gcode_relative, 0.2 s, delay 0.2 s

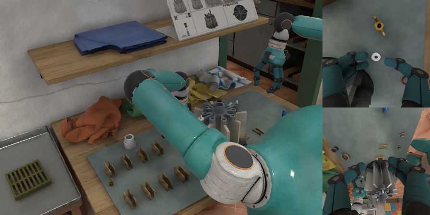R 428 -252 193, 0 26 -97, -100 0 0, 53, tips 0 -36 145, 12 35 146, -12 35 146. L 554 49 21, 0 0 -100, 93 -38 0, 32, tips 0 26 130, 12 -24 131, -12 -24 131. Base. Camera -257 574 753, 74 -41 -53, -51 -86 -6

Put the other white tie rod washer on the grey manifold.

T1 G91 G1 X0.0 Y0.0 Z0.0 A0.0 B0.0 C0.0 S53.6
